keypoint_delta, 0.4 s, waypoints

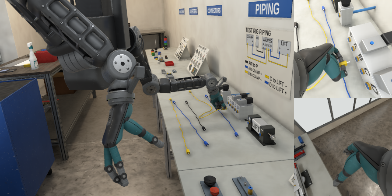R -39 315 514, 55 82 -13, -72 40 -57, 96, tips 15 -12 123, 21 106 124, 4 106 125, -13 107 122. L 427 616 1519, 42 81 -41, 5 -47 -88, 3, tips 18 -33 107, 19 -58 107, 6 -45 62, -10 -43 55. Base. Camera 1447, -3 31 95, 100 9 0

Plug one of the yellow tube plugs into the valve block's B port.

R500500500 L502501499501501506502497498t501491495i500508496m500500500r500501501 B500500500
